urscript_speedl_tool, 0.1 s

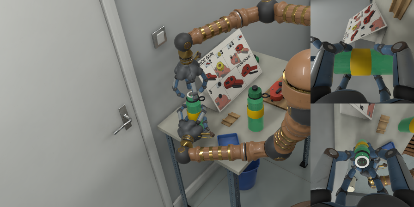R -38 1107 1372, 0 100 0, 21 0 -98, 71, tips 0 -45 179, 45 0 179, 0 45 179, -46 0 179. L -39 1246 1372, 27 0 96, 68 71 -19, 96, tips 0 60 178, 55 2 178, -2 -56 178, -59 -2 178. Base. Camera 1363, -13 64 76, 98 19 0

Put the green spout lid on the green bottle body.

speedl(in_tool([0.026, -0.014, -0.095, 0.00, 0.00, 0.00]), a=5) # right
rq_move(159) # right
set_thumb([0.000, -0.021, -0.010]) # right
set_index([0.009, 0.000, -0.009]) # right
set_middle([0.000, 0.018, 0.001]) # right
set_ring([-0.009, 0.000, -0.009]) # right
speedl(in_tool([0.000, 0.000, 0.000, 0.00, 0.00, 0.00]), a=5) # left
rq_move(149) # left
set_thumb([0.000, 0.000, 0.000]) # left
set_index([0.000, -0.011, 0.000]) # left
set_middle([0.011, -0.001, 0.000]) # left
set_ring([0.000, 0.013, 0.000]) # left
set_base([0.000, 0.000, 0.00])
